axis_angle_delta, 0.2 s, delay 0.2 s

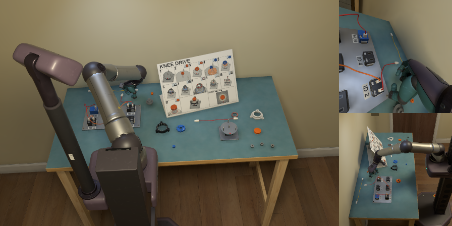R 649 64 72, -9 -4 -100, 75 66 -10, 13, tips 18 27 106, 18 67 107, 6 44 74, -10 40 66, -22 39 59. Base. Camera -791 -227 1429, 69 4 -72, -1 -100 -7

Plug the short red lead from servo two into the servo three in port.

position: 2.8 2.0 -0.7; rotation: -0.51 -0.44 0.74 20.3; gripper: 1.3; thumb: 0.0 0.0 0.0; index: 0.0 0.0 0.0; middle: 0.0 0.0 0.0; ring: 0.0 0.0 0.0; little: 0.0 0.0 -0.1
base: 0.0 0.0 0.0
